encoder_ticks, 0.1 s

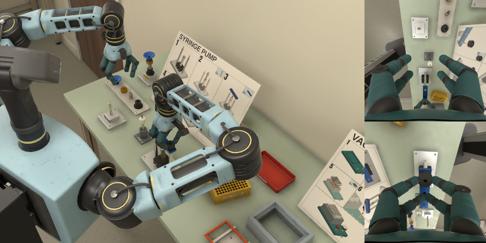R joints 110 42 -104 117 -77 79 89, 409 -103 166, 3 8 -100, -96 28 -1, 20, tips 19 -18 130, 19 18 130, -19 6 126, -19 -6 126. L joints 114 36 -99 89 -71 95 34, 496 150 253, 0 1 -100, 94 -33 0, 51, tips 19 34 131, 19 -34 131, -19 -34 131, -19 34 131. Torso joints 756. Base. Camera -255 -612 1069, 59 40 -70, 56 -83 0
3302,2529,868,3379,1172,2945,3058,20,19,-18,130,19,18,130,-19,6,126,-19,-6,126,3347,2455,917,3066,1241,3133,2433,51,19,34,131,19,-34,131,-19,-34,131,-19,34,131,756,0,0,2048

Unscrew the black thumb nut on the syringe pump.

3277,2534,894,3379,1192,2971,2641,6,19,-2,124,19,-6,119,-19,-5,121,-19,5,121,3348,2454,917,3064,1242,3134,2433,52,19,34,131,19,-34,131,-19,-34,131,-19,34,131,755,0,0,2048
